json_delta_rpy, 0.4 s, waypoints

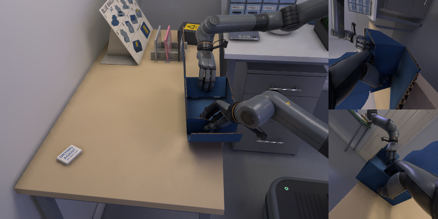R 592 -109 42, 4 30 -95, -16 94 29, 32, tips 17 31 124, 27 79 124, 6 79 125, -15 76 122. L 580 130 40, 69 3 -73, -4 100 0, 0, tips 17 -38 122, 24 -52 124, 6 -51 124, -13 -49 121. Base. Camera 586 866 699, 15 -76 -63, -99 -17 -3

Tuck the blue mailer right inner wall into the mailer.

{"right": {"position": {"x": 0.6, "y": 0.7, "z": 1.2}, "rotation": {"roll": 3.3, "pitch": 0.5, "yaw": 0.1}, "grip": 0.02, "thumb": {"thumb_x": 3.5, "thumb_y": 30.3, "thumb_z": -13.2}, "index": {"index_x": -1.5, "index_y": -20.7, "index_z": -3.8}, "middle": {"middle_x": 0.0, "middle_y": -13.0, "middle_z": -2.8}, "ring": {"ring_x": 0.2, "ring_y": -9.5, "ring_z": -1.6}}, "left": {"position": {"x": 0.4, "y": 1.1, "z": -3.0}, "rotation": {"roll": 0.0, "pitch": 0.3, "yaw": 0.1}, "thumb": {"thumb_x": 5.2, "thumb_y": -28.0, "thumb_z": -13.0}, "index": {"index_x": -2.0, "index_y": 20.2, "index_z": -10.8}, "middle": {"middle_x": 0.0, "middle_y": 6.6, "middle_z": -3.6}, "ring": {"ring_x": 0.0, "ring_y": 3.0, "ring_z": -1.4}}}
